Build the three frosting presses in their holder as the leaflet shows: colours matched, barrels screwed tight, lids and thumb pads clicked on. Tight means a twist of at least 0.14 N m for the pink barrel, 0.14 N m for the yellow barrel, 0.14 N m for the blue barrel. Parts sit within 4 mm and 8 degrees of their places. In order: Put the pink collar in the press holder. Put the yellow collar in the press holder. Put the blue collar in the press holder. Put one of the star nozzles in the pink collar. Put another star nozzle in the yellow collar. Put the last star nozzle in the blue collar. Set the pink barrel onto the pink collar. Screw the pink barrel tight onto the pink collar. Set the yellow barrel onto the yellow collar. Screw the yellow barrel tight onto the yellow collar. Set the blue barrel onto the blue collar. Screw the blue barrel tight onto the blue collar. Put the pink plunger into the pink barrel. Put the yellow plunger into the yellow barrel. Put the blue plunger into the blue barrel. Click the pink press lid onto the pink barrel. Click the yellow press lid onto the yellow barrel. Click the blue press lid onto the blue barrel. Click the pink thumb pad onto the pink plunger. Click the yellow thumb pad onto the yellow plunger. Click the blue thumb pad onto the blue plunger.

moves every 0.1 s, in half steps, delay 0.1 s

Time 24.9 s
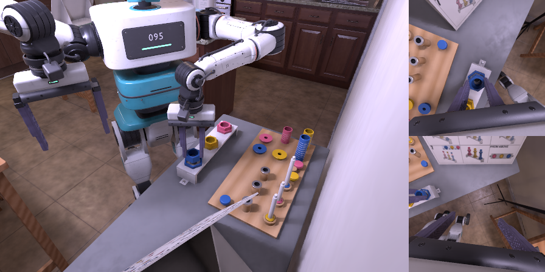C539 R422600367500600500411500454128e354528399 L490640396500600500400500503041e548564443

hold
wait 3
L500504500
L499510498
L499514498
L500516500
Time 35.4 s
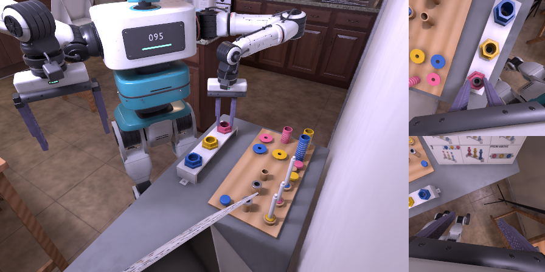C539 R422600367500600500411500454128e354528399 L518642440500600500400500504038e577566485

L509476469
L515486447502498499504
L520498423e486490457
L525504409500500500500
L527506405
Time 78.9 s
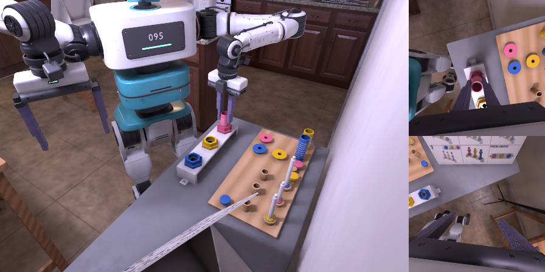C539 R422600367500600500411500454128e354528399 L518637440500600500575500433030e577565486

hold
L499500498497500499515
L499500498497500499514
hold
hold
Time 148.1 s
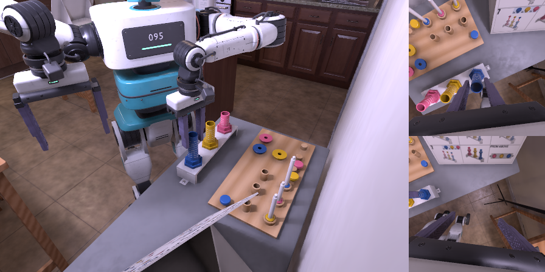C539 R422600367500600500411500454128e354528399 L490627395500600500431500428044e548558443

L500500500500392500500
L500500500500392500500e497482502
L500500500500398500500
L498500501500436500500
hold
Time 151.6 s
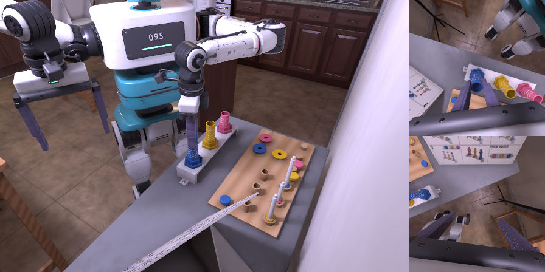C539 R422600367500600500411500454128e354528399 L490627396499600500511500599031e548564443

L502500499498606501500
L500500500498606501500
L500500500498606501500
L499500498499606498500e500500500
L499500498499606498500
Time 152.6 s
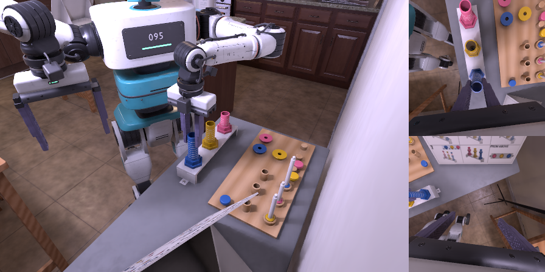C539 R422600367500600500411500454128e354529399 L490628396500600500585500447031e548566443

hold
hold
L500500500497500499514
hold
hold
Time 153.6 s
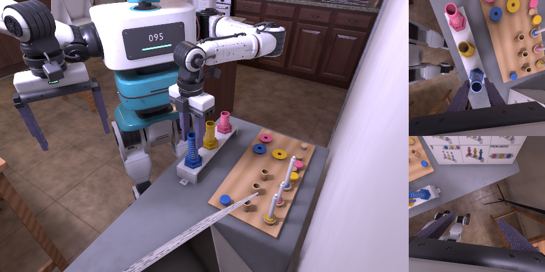C539 R422600367500600500411500454128e354529399 L490628395500600500574500433045e548566443

L500500500501412502500
L500500500501394502500
L500500500500392500500e500494500
L500500500500392500500
L498500501500392500500
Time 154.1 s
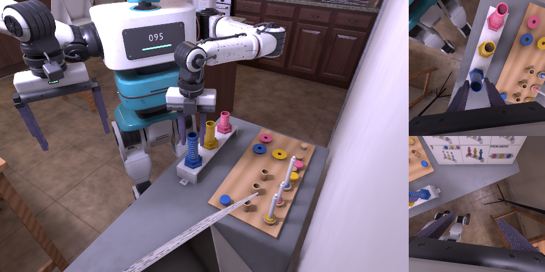C539 R422600367500600500411500454128e354528399 L490628395500600500600500491045e548566443

L500500500500390500500e501492502
L500500500500390500500
L500500500500390500500
L500500500501392502500e501492502
L500500500501392502500
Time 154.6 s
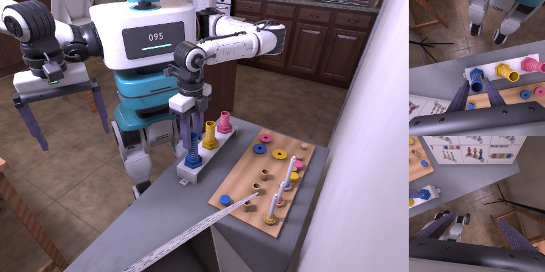C539 R422600367500600500411500454128e354528399 L490628395500600500549500587045e548564443

L502500499500390500500
L500500500500390500500
L500500500500392500500e497488499
L500500500500392500500
L500500500501392502500
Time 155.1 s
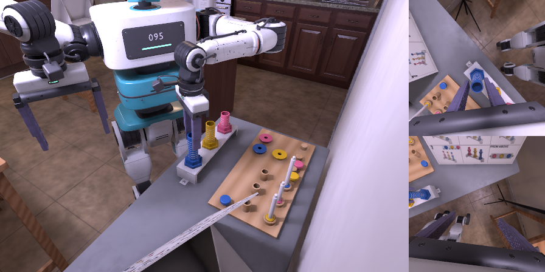C539 R422600367500600500411500454128e354528399 L490628395500600499450500587045e549562443

L500500500501390502500
L500500500501390502500e497490499
L500500500500392500500
L500498500500392500500
L498500501501392502500
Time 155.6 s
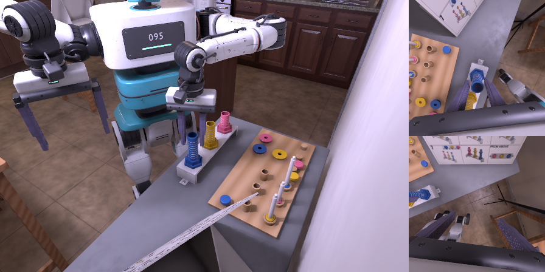C539 R422600367500600500411500454128e354528399 L490628395500600500401500512045e548560443

L500500500501390502500e498488501
L500500500500390500500
L500500500500392500500
L500500500501392502500e498488501
L500500500500390500500
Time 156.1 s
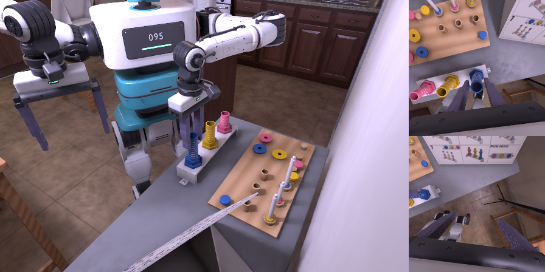C539 R422600367500600500411500454128e354528399 L490628395500600500447500415045e548558443

L500500500500390500500
L500500500500400500500
L502500499500438500500
L500500500500478500500
hold
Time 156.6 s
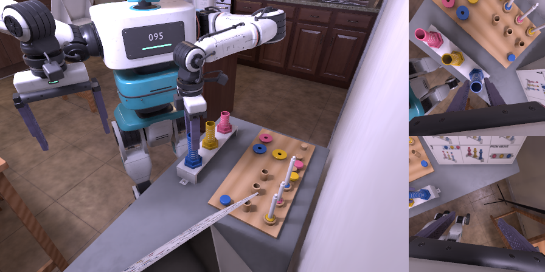C539 R422600367500600500411500454128e354528399 L490627395501600500531500405045e547556443

L498500501500500500460
L500500500500500500460
L500500500500502500460
L500500500500502500468
L500500500498502501500
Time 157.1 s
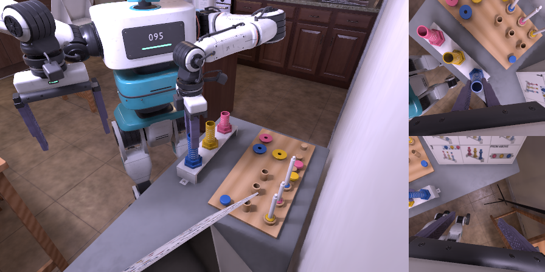C539 R422600367500600500411500454128e354528399 L490627395501600500534500406031e547556443

L500502500498516501500
L500504500500536500500e500500500
L500504500500566500500
L500504500500592500500
L502504499500604500500
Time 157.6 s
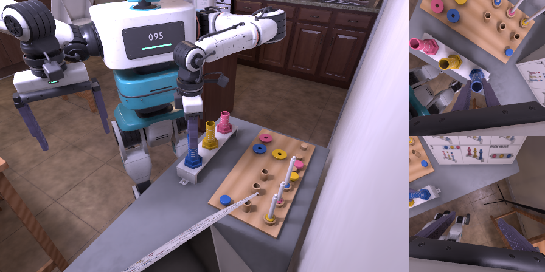C539 R422600367500600500411500454128e354528399 L490628395500600500507500400030e548556444

L502504499500606500500e503508501
L502504499500606500500
L501504497500606500500
L501504497500606500500
L502502499499606498500e499504498
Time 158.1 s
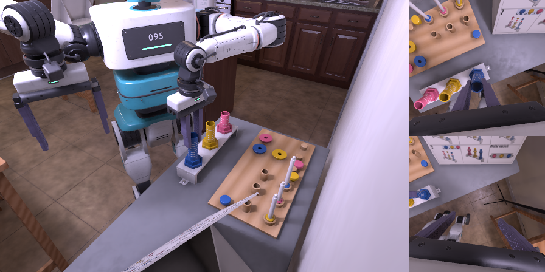C539 R422600367500600500411500454128e354528399 L490628396500600500427500432030e548559443

L500502500499608498500
L502502499499608498500
L501502497500606500500
L501502497500606500500e499506498
L499502498497606499500
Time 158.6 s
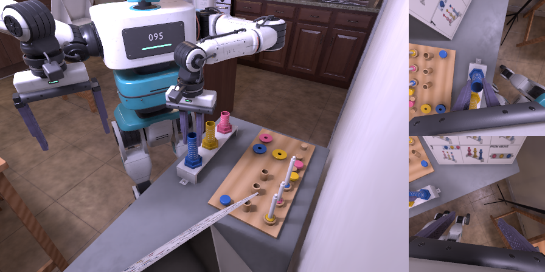C539 R422600367500600500411500454128e354528399 L490628396500600500403500526030e548562443

L500502500497606499500
L501502497498606501500e504504502
L501502497500604500500
L499502498497604499500
L499502498497598499500
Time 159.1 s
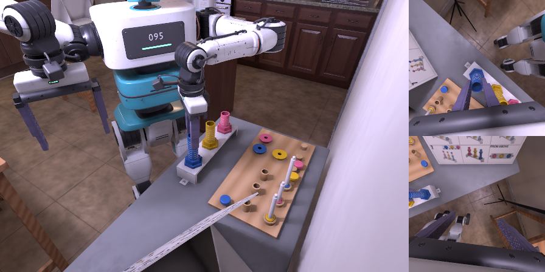C539 R422600367500600500411500454128e354528399 L490628395499600501470499595030e548563443

L499502498498562501500
L499502498500522500500
hold
hold
L500502500498538501500
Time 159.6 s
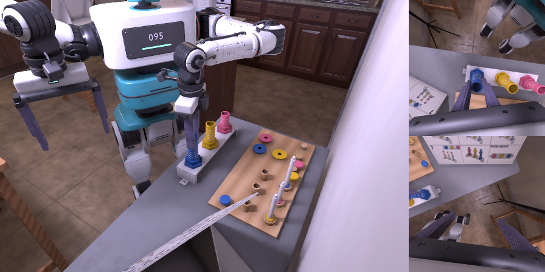C539 R422600367500600500411500454128e354528399 L490628395500600501527499596030e548564442

L500502500498578501500e505496504
L499502498498592501500
L499502498500592500500
L499500498498592501500
L500500500498584501500
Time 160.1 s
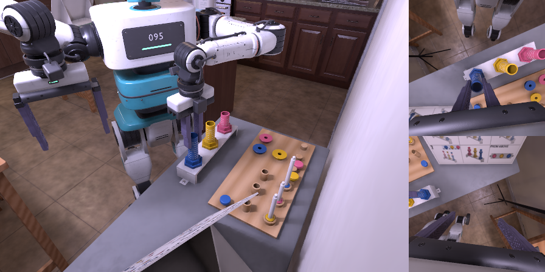C539 R422600367500600500411500454128e354528399 L490628395500600501579499562030e548565442

L500500500498552501500
hold
L499500498500504500500
hold
hold
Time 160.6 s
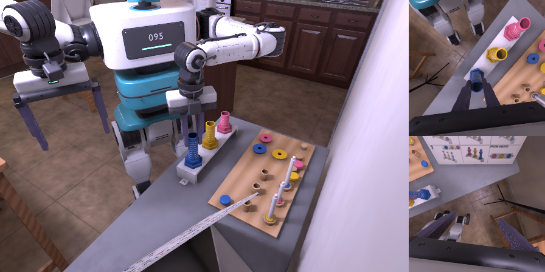C539 R422600367500600500411500454128e354528399 L490628395500600501597500525030e548566442

L500500500498536501500
L500500500498572501500e505496504
L500500500498586501500
L499500498500586500500
L499500498500586500500
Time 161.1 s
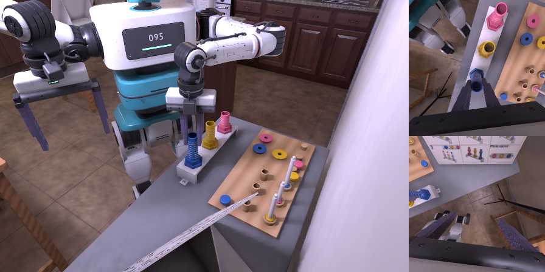C539 R422600367500600500411500454128e354529399 L490628396500600500598500482030e548566443

L500500500500582500500
L500500500498554501500
hold
hold
hold
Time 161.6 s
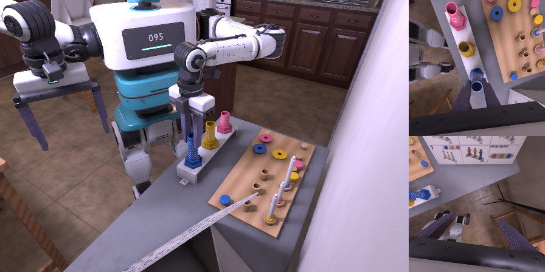C539 R422600367500600500411500454128e354529399 L490628395500600500574500433031e548567442

L502500499500502500514
L502500499500502500513
hold
hold
L498500501499478498500e496492498
L498500501502438499500
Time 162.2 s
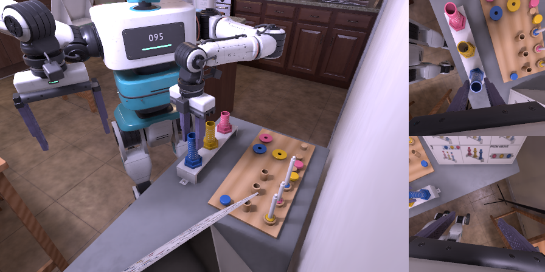C539 R422600367500600500411500454128e354529399 L490628395500600500574500433044e548567443

L500500500500412500500
L500500500500404500500e500496500
L501500502500402500500
L500500500500402500500e501490502
L500502500500402500500
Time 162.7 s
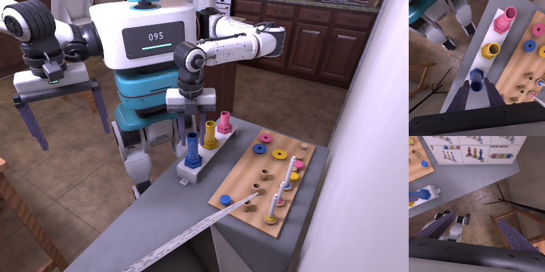C539 R422600367500600500411500454128e354528399 L490628395500600500600500503044e548566442

L500500500500402500500
L500500500501404502500
L500500500500404500500
L500500500500402500500e501490502
L498500501500402500500
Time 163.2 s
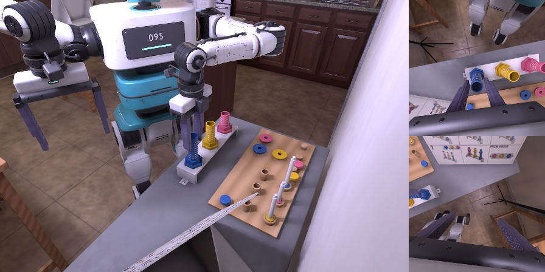C539 R422600367500600500411500454128e354528399 L490628395500600500558500582044e548565443

L500500500500424500500
L500500500500464500500
hold
hold
L500500500500500500460
L500500500500500500460
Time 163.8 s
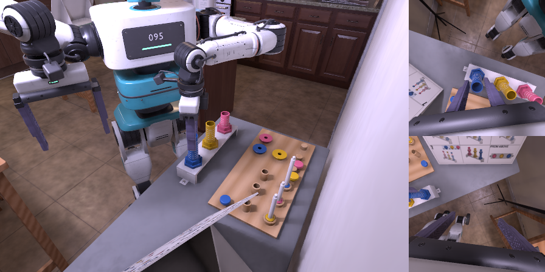C539 R422600367500600500411500454128e354528399 L490628395500600500508500600044e548564443

L500500500500500500460
hold
L500500500500500500490
L500500500500502500490
L500500500500510500490
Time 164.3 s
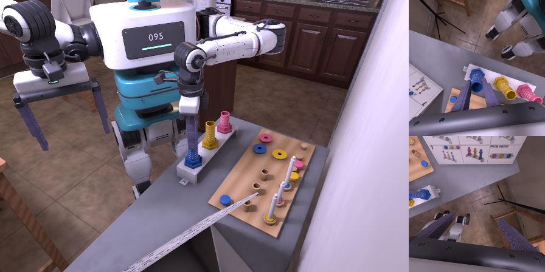C539 R422600367500600500411500454128e354528399 L490628395500600500508500600031e548564443

L500500500500524500500
L500502500500526500500
hold
L500502500500506500500
hold
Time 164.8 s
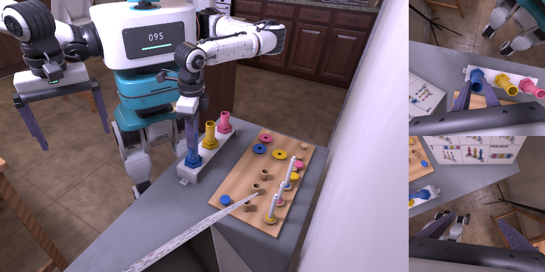C539 R422600367500600500411500454128e354528399 L490628395500600500521500598031e548564443

hold
hold
hold
L500502500500502500515
L500502500500502500513
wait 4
